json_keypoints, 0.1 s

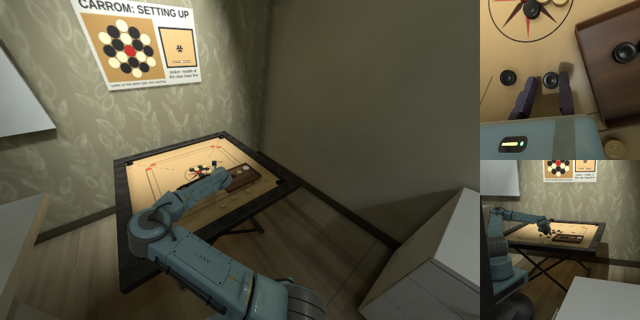R 679 52 535, 69 6 -72, 9 -100 0, 37. Base. Camera 22 152 1127, 77 -30 -56, -36 -93 0
{"arm": {"points": [595.5, 44.3, 621.1, 675.9, 80.1, 534.7, 681.3, 23.7, 534.9]}, "base": [0.0, 0.0, 0.000]}

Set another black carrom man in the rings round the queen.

{"arm": {"points": [595.8, 44.3, 619.1, 676.1, 80.0, 532.7, 681.4, 23.6, 532.8]}, "base": [0.0, 0.1, 0.000]}
